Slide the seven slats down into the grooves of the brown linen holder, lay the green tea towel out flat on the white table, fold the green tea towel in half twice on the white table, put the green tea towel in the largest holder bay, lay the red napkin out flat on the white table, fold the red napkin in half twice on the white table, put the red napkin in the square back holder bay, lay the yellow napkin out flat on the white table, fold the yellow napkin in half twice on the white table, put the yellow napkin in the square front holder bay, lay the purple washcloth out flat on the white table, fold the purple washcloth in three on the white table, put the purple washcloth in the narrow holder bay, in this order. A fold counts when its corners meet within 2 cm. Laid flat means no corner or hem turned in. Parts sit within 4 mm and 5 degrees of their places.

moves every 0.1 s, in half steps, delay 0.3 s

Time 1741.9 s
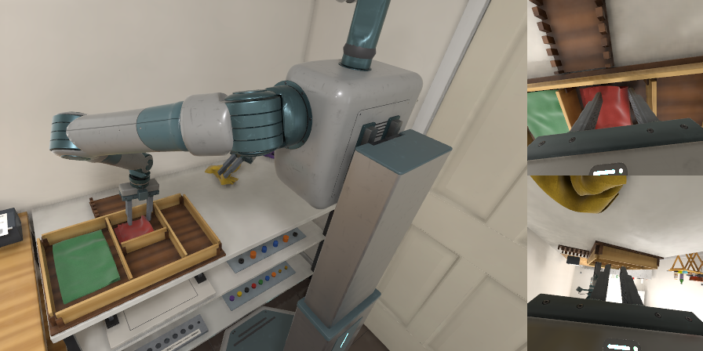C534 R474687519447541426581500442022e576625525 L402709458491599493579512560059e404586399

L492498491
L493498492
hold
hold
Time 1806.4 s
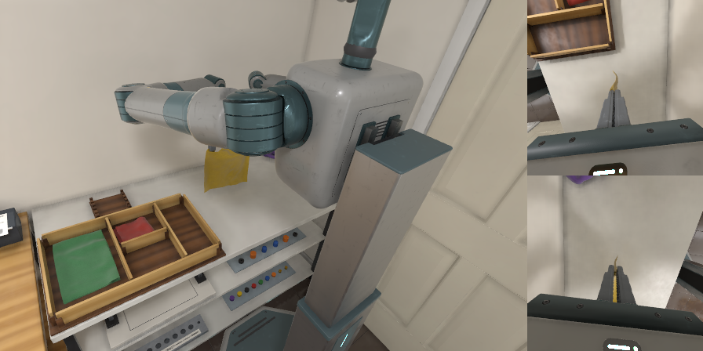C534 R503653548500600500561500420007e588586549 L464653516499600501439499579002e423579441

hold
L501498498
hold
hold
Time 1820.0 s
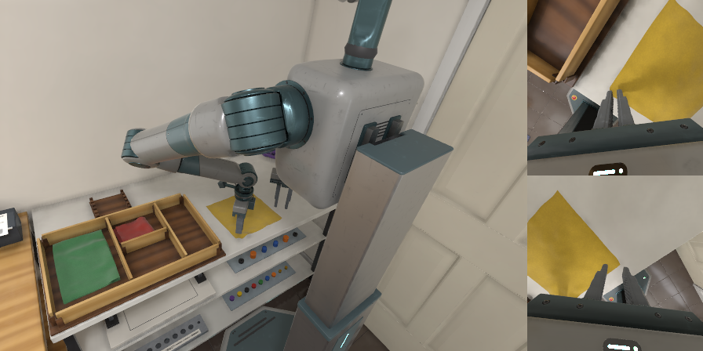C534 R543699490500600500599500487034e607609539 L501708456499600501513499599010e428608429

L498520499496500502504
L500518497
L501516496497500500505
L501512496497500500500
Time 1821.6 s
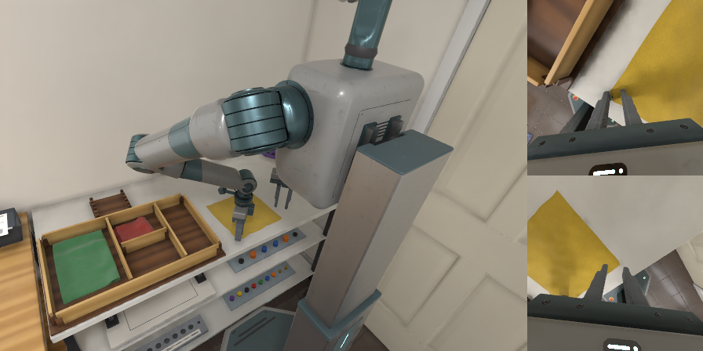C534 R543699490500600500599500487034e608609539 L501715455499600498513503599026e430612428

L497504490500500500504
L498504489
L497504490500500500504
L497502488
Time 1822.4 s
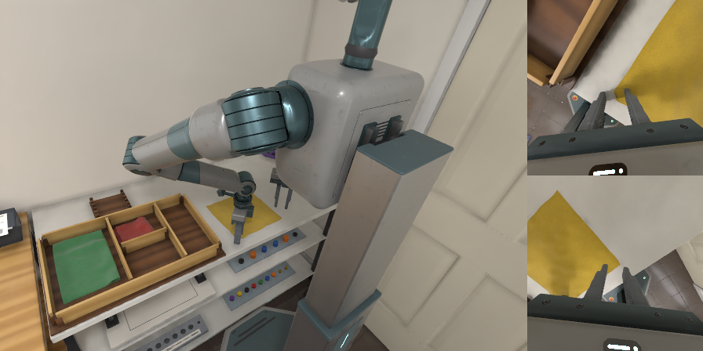C534 R543699490500600500599500487034e608609539 L501715452499600499513501599042e429612426

L501476498503500500497
L498470499
L497466500502500501495
L494464501
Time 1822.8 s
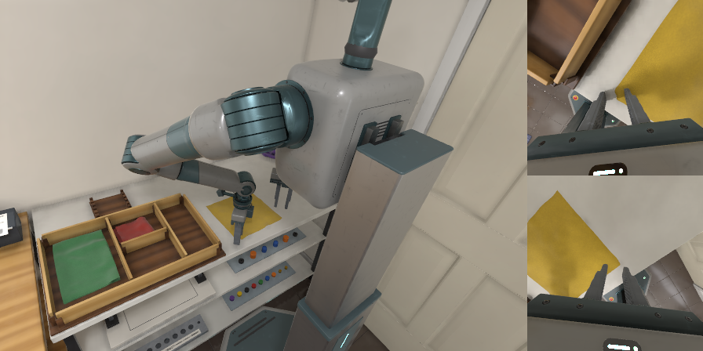C534 R543699490500600500599500487034e608609539 L501714451499600499513501599042e429611426

L494464501
L496468502
L497476500
L498486499
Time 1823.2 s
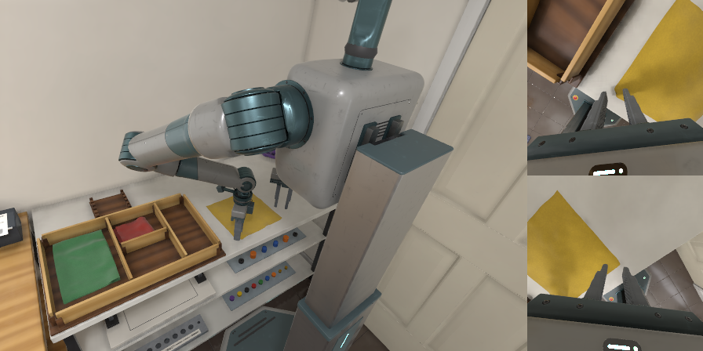C534 R543699490500600500599500487034e608609539 L500709452499600501513499599036e427609426

L500494497500500500503
hold
L501498498500500500495
hold
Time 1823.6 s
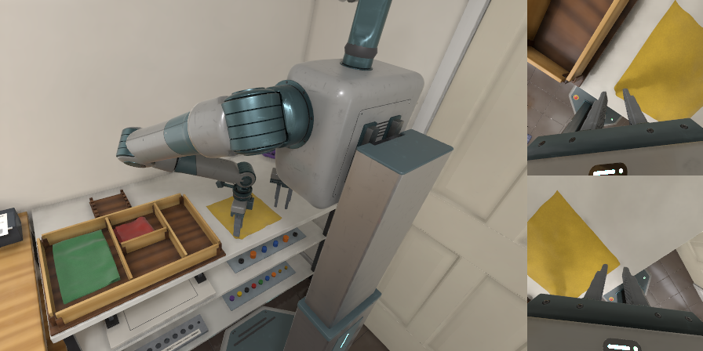C534 R543699490500600500599500487034e608609539 L500704452499600501513499599036e425606427

hold
hold
hold
L500502500500500500496
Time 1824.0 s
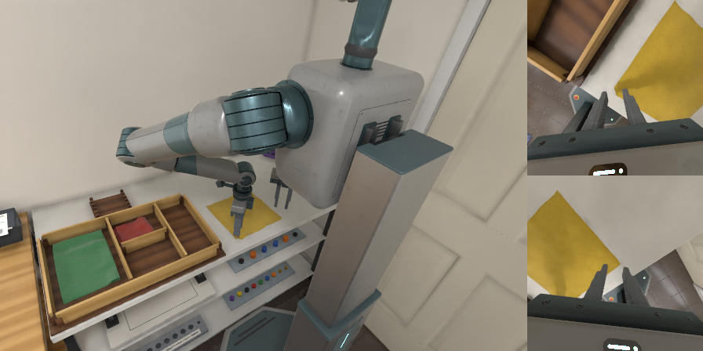C534 R543699490500600500599500487034e608609539 L500704452499600501513499599034e425606427

L502504501500500500487
L503510502
L505514504500500500490
L505518506
L506520509500500500496
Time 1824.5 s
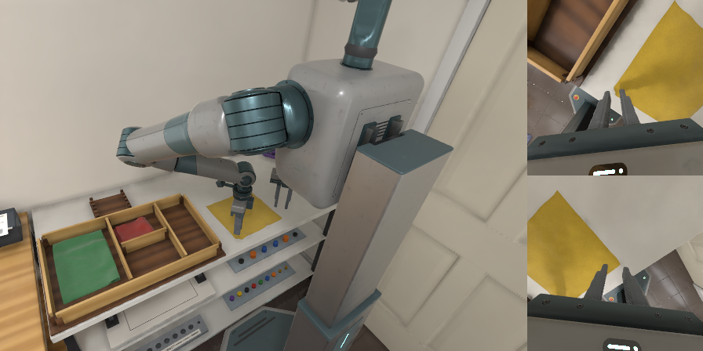C534 R543699490500600500599500487034e608609539 L500704452499600501513499599021e426606427

L506520509
L505520506
L505520504
L503520502
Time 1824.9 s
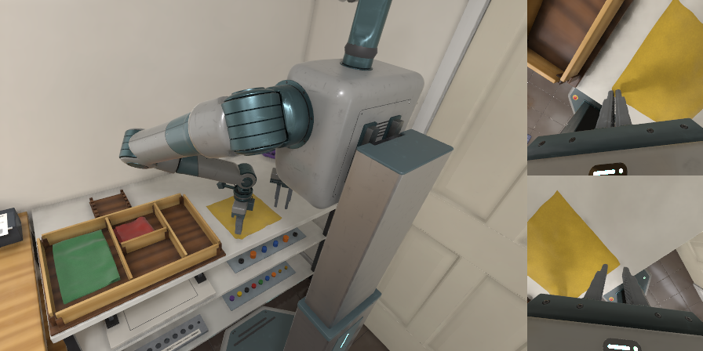C534 R543699490500600500599500487034e608609539 L501707454499600500513500599004e427608428

L500520500500500500500
L501520498497500500500
L500518497
L500516497497500500504
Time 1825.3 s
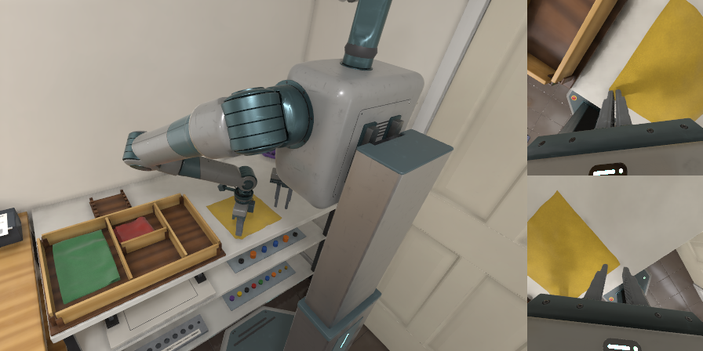C534 R543699490500600500599500487034e608609539 L501711455499600500513500599004e429610428

L500512497
L498508496497500500505
L499504494
L499504494497500500507
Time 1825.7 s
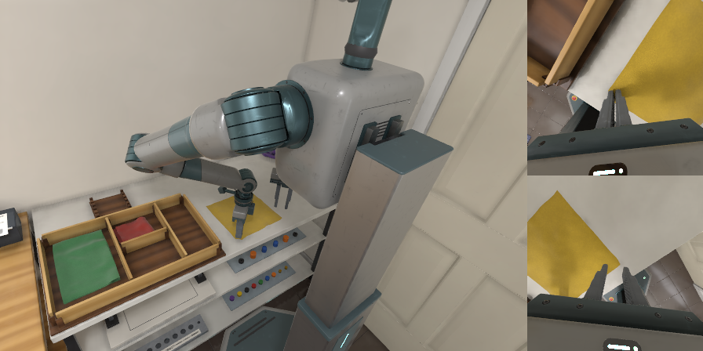C534 R543699490500600500599500487034e608609539 L501714455499600499513501599004e430611428

L499504494497500500500
L498504493497500500503
L499506492
L499506492499500502503
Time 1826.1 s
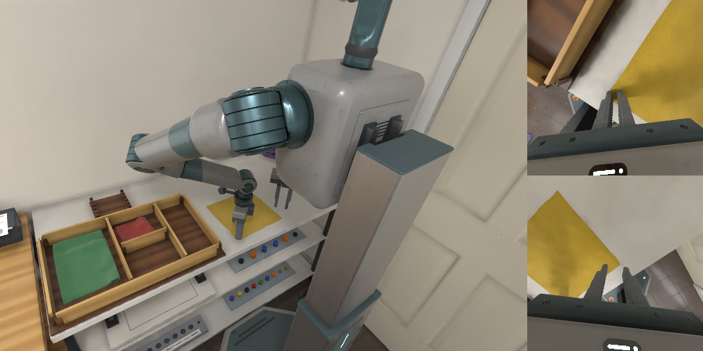C534 R543699490500600500599500487034e608609539 L501715455499600498513503599011e431611428

hold
L499506492500500500503
L497506490
hold
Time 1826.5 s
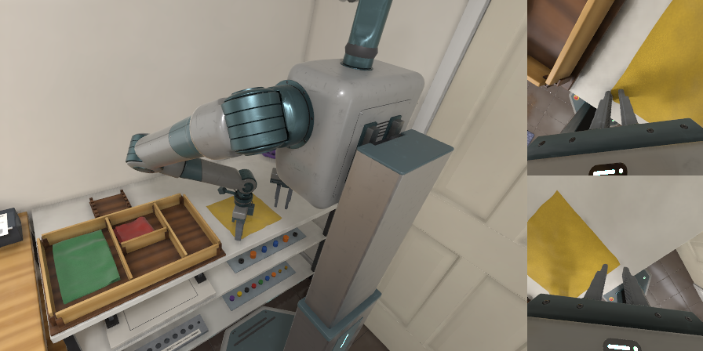C534 R543699490500600500599500487034e608609539 L501715454499600497513503599017e430611428

L499506492
hold
hold
L499502492500500500500
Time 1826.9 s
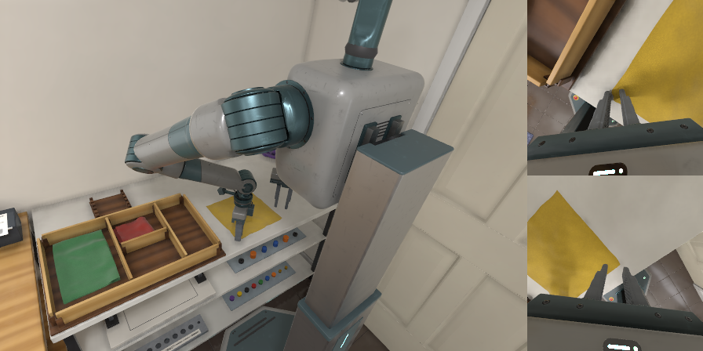C534 R543699490500600500599500487034e608609539 L501715454499600497513503599021e430611428

L499500492
L498494493
L498488496502500501500
L500482497503500500500
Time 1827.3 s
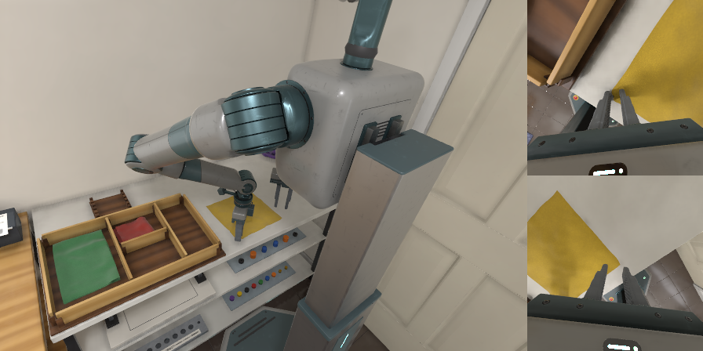C534 R543699490500600500599500487034e608609539 L501715453499600498513502599020e430612427

L501478498
L501478498503500500500
L502482501503500500496
L502486504
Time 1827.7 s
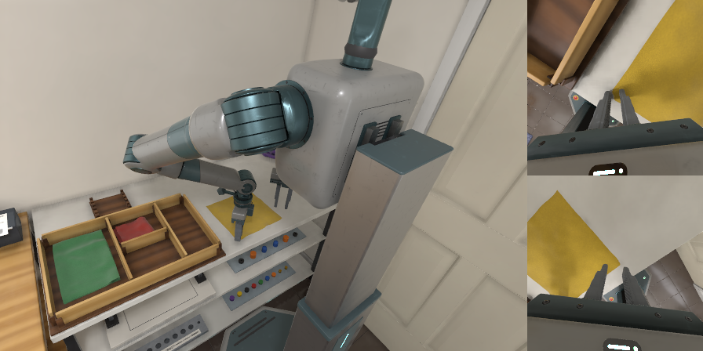C534 R543699490500600500599500487034e608609539 L501713453499600499513501599020e429611427

L503492510500500500492
L503496512500500500500
L503498515
L503498515e506492515
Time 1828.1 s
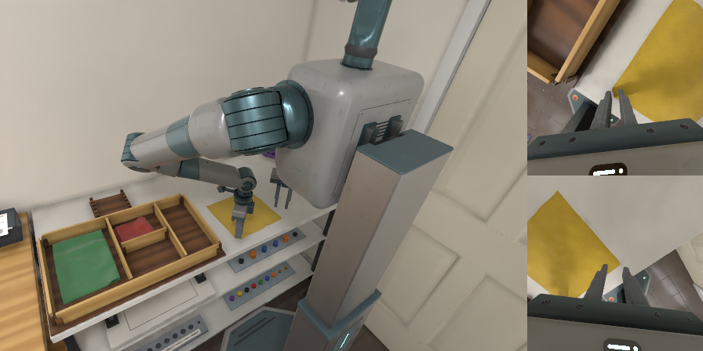C534 R543699490500600500599500487034e608609539 L501711453499600500513500599016e428610427

L503498515500500500496e505492516
L502500514
L502502514
L501506508
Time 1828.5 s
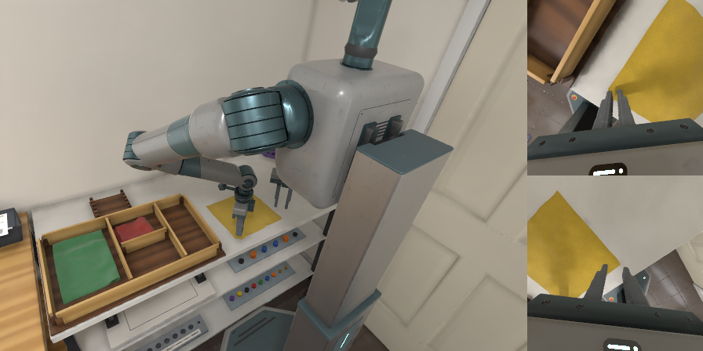C534 R543699490500600500599500487034e608609539 L502710456499600500513500599011e429609429

L501508506
L502512501
L501514498500500500500
L500516497
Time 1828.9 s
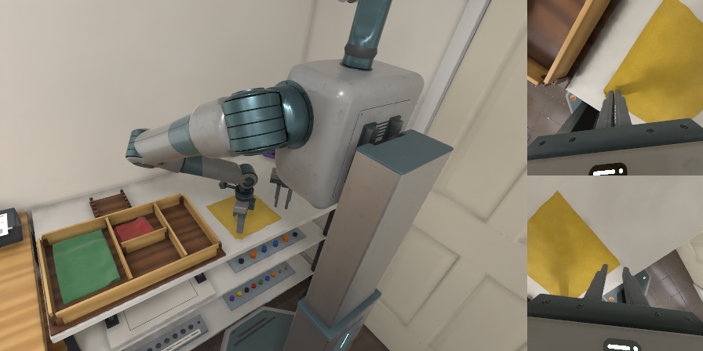C534 R543699490500600500599500487034e608609539 L502711459499600500513500599004e430609431

L500516497497500500500
L500514497
L500512497497500500504
L499510494
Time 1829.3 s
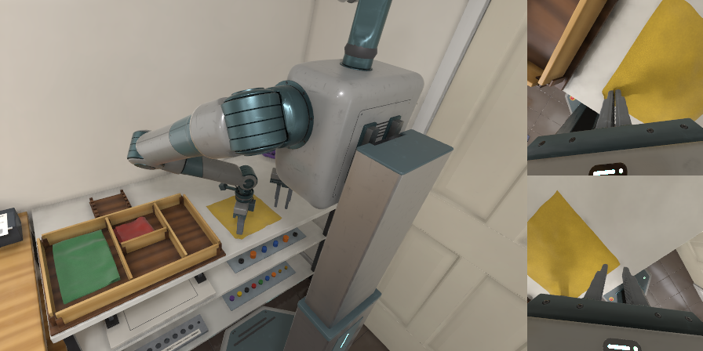C534 R543699490500600500599500487034e608609539 L502713459499600499513501599004e431610431

L499506494497500500504
L499506492
L499506492497500500504
L500508490497500500500
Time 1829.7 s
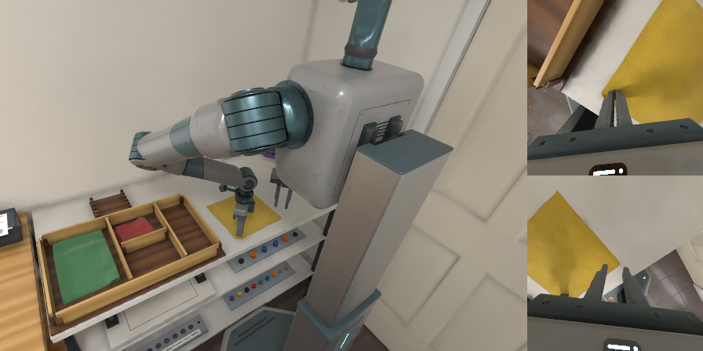C534 R543699490500600500599500487034e608609539 L502715459499600498513502599006e432611431

L499508492497500500504
L498508489
L498508489497500500504
L497508488
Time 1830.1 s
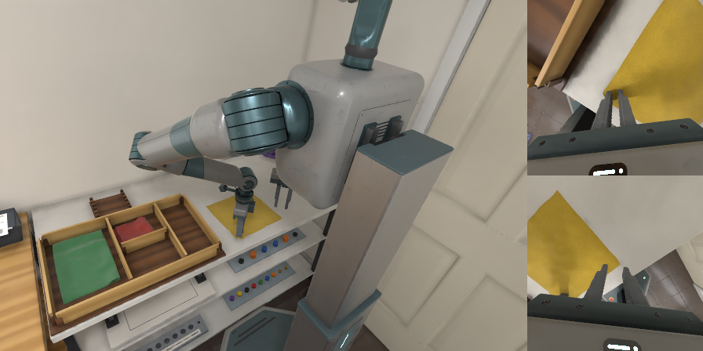C534 R543699490500600500599500487034e608609539 L502715458499600497513503599013e432611431

L498508489499500502503
L497508488
L498508489500500500504
L497508488
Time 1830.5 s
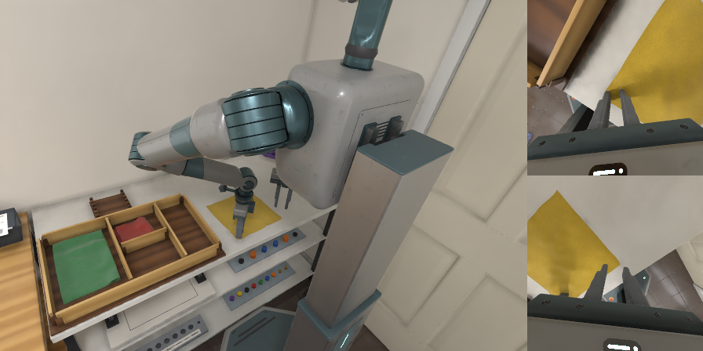C534 R543699490500600500599500487034e608609539 L502715458499600497513503599021e431611431

L497508488500500500503
L498508486
L497508488499500502503
L498508486
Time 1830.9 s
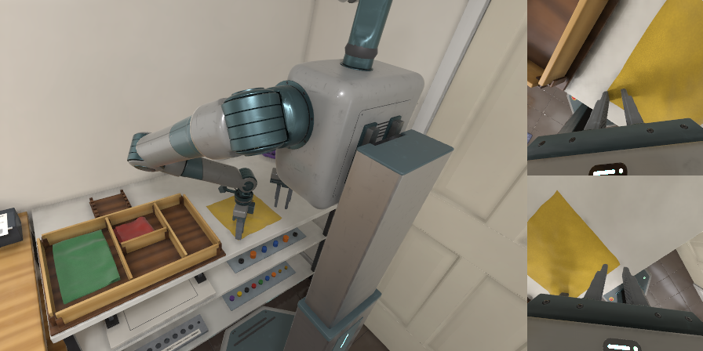C534 R543699490500600500599500487034e608609539 L502715457500600498513502599029e431611430

hold
hold
L498508489
hold
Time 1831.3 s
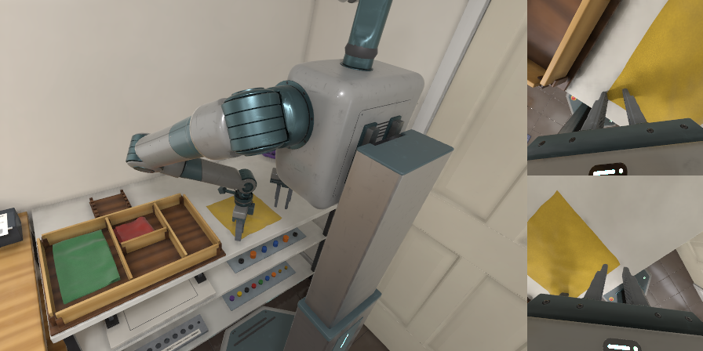C534 R543699490500600500599500487034e608609539 L502715456499600499513501599035e430611429

L498508489497500500504
hold
hold
L498508493497500500497
hold
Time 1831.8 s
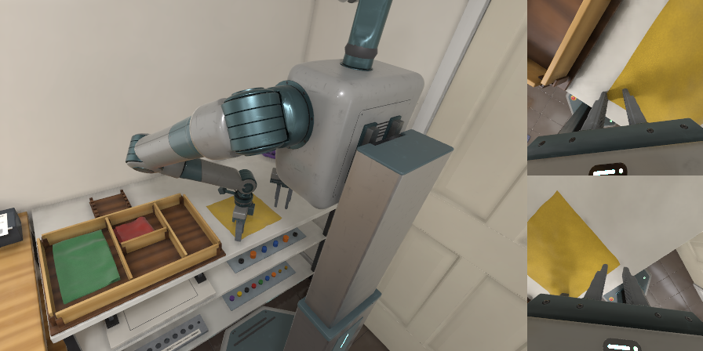C534 R543699490500600500599500487034e608609539 L502715455499600499513501599038e430611428

hold
L498508493496500502497
hold
hold
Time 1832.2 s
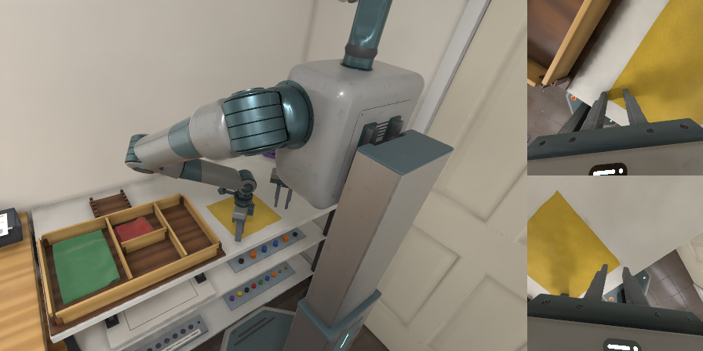C534 R543699490500600500599500487034e608609539 L502715455500600499513501599036e430611428

hold
hold
L498508493497500500504
hold
L498508493497500500503
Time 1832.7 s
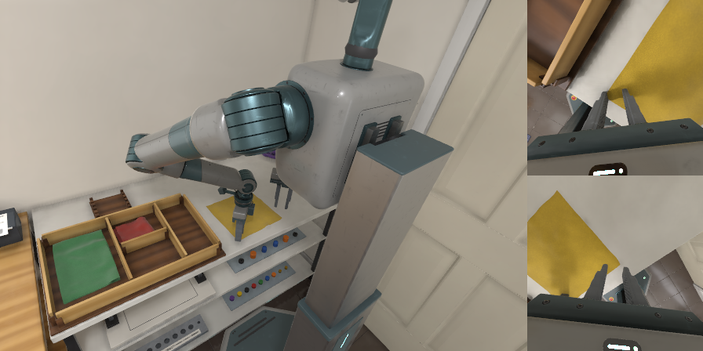C534 R543699490500600500599500487034e608609539 L502715455499600499513501599034e430611428

hold
L498510493497500500505
L496510492
L496510492497500500503
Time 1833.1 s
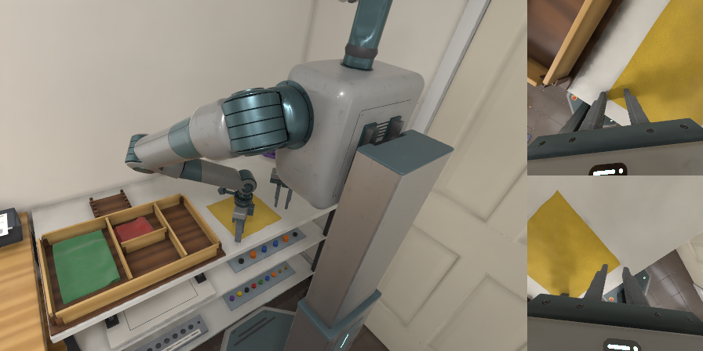C534 R543699490500600500599500487034e608609539 L502715455500600499513501599040e430611428

L497508490
L498504493
L498496493499500502500
L498488493
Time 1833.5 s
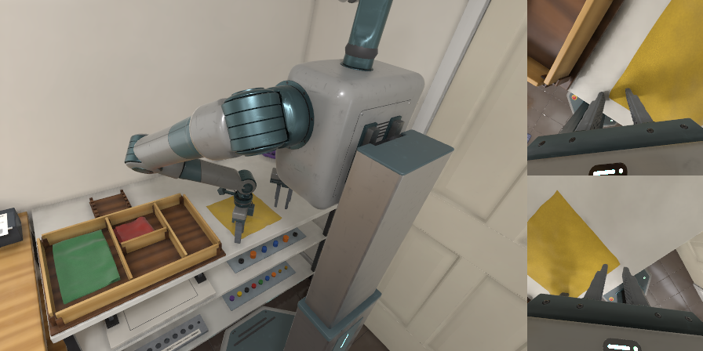C534 R543699490500600500599500487034e608609539 L502715454500600499513501599047e430611428

L498478493
L499468494500500500494
L500464493
L499464492502500501494
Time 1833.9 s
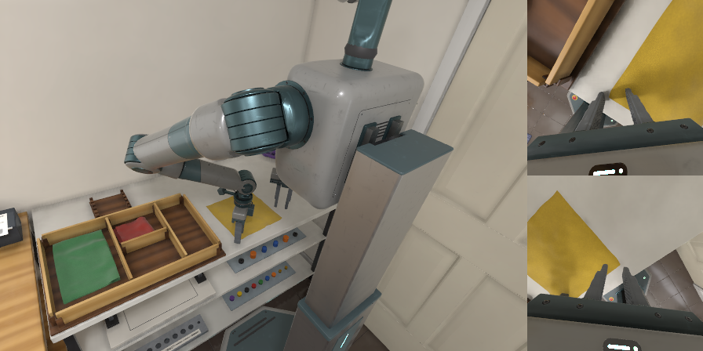C534 R543699490500600500599500487034e608609539 L501715454499600499513501599048e430611427

L499462492
L498466493
L496472495
L498482496
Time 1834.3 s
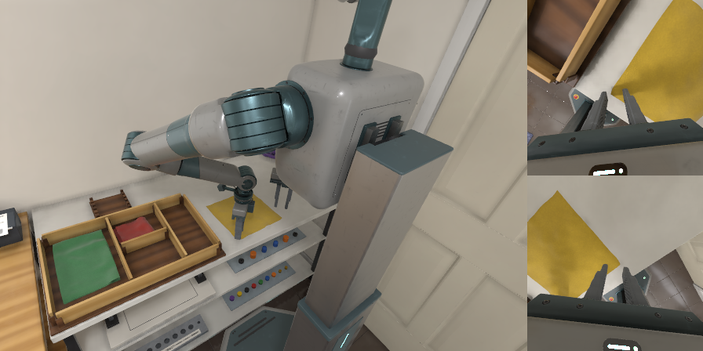C534 R543699490500600500599500487034e608609539 L501709453499600499513501599036e428609428

hold
L500496497500498500503
hold
L500500497500500500496
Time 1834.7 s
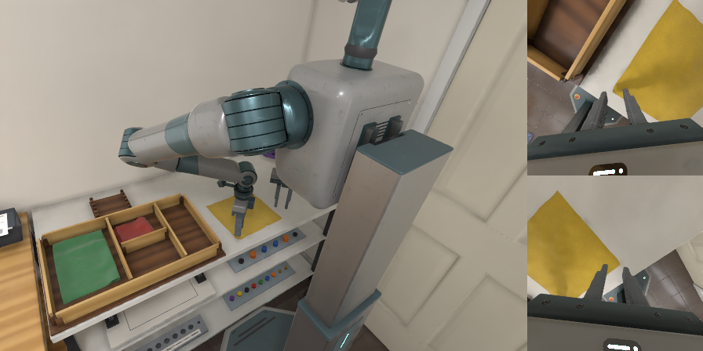C534 R543699490500600500599500487034e608609539 L501704452499600499513501599036e426606428

hold
hold
L501498498
hold
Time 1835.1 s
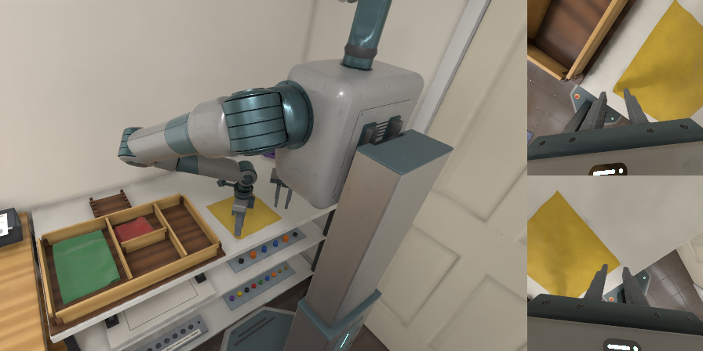C534 R543699490500600500599500487034e608609539 L501704452499600499513501599039e426606428

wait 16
R500504497 L500502497501498498500
R501510496502498501504 L501506498
R502520494 L502514497
R502528494500496503500 L502520497503496500505
R503534492500496503500 L502524497503494500500
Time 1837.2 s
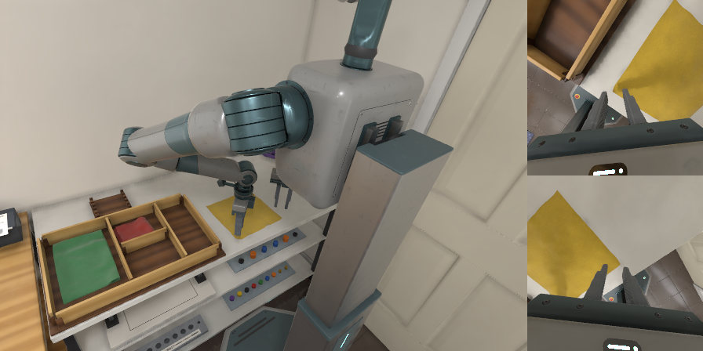C534 R543699490500600500599500487034e608609539 L501704452499600499513501599034e426606428

R503538492501494506500 L501524496504494501497e504514491
R503538492 L502524497504496501500e505512494
R502534494500496503503 L504522495504496501500
R501528496500496503500 L504520495
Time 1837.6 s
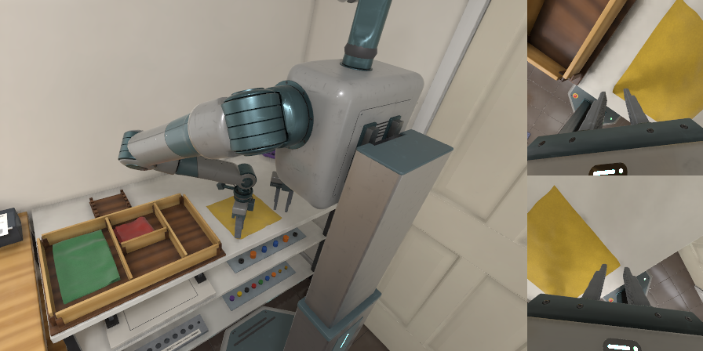C534 R543703489499600500599501488038e608611538 L501707452500600500511500599039e427609426

R501522496 L502518497
R502520497 L500516497
R501516498500500500503 L500516497
R500516497500500500503 L500516497
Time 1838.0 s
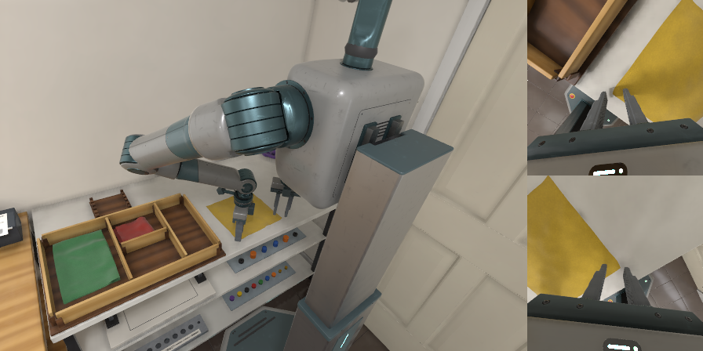C534 R543710488497600500600503491038e609613536 L501711452499600502508498600037e428611425

R500514497500500500495 L501514498501500498503
R500514497 L501514498
R500512497500500500495 L500512500501500498492
R497508498 L500510500
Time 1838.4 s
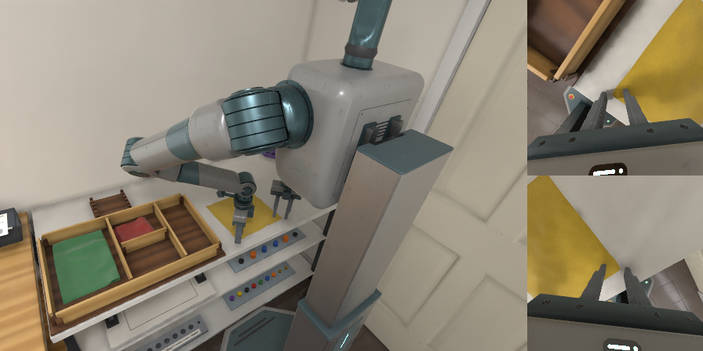C534 R543713488496600500600504492041e609615535 L501714452499600502508498600037e429613424

R496504499502500501495 L500512503500500500486
R493504500500500503500 L499512504
R492504501500500503495 L499512504502500501496
R489504502 L500512507
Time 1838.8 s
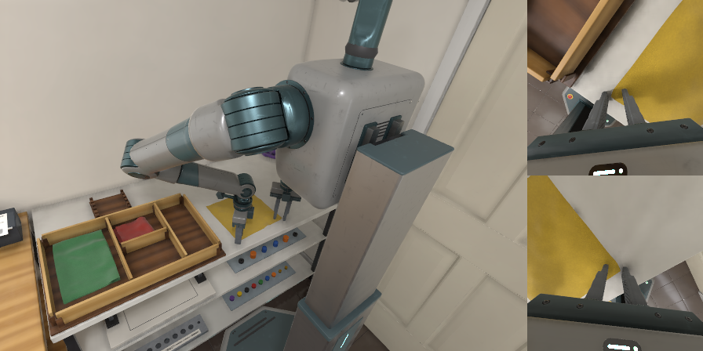C534 R543715488496600500600504492031e609615535 L501715452500600503508497600032e429613424

R489504502501500506494 L499512504503500500495
R487504500 L500512507
R490504500501500506494 L500512507503498500496
R489506502501500506500 L498512509504498501500
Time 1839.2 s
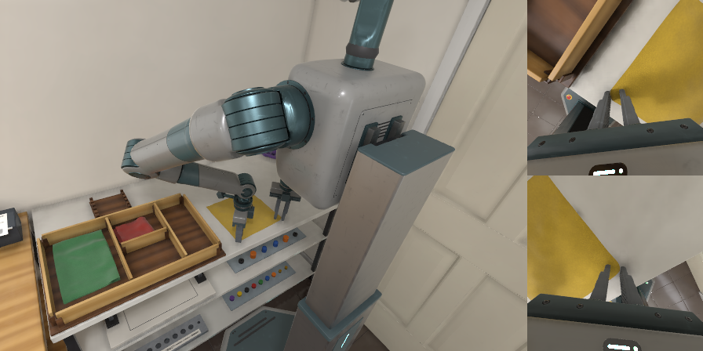C534 R543715488496600500600504492022e608616535 L502715453500600504508496600021e429613424

R490506500501500506497 L498514509506498499497
R489506502501500508500 L498514509506500499500
R490506500501502508497 L498514506506500499497
L497514508
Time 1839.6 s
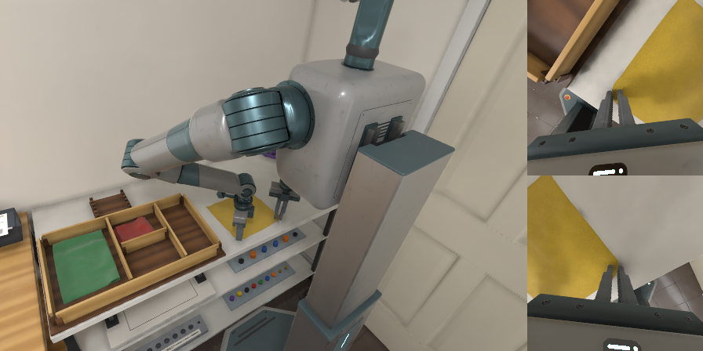C534 R541715488494600500599506492012e609616534 L502715454500600506508494600012e429613424

R493506502501500506505 L496514505504500501505
R493506502500500503500
L496514502502500501495
hold
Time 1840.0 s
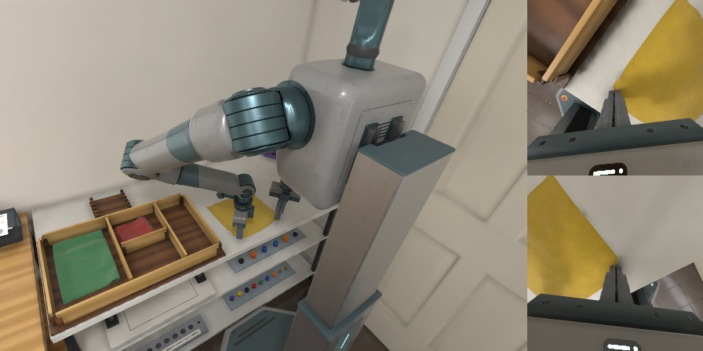C534 R540715488490600501599510492002e610616534 L502715455501600508508492599002e428614423

hold
hold
R496506502500500503495
hold
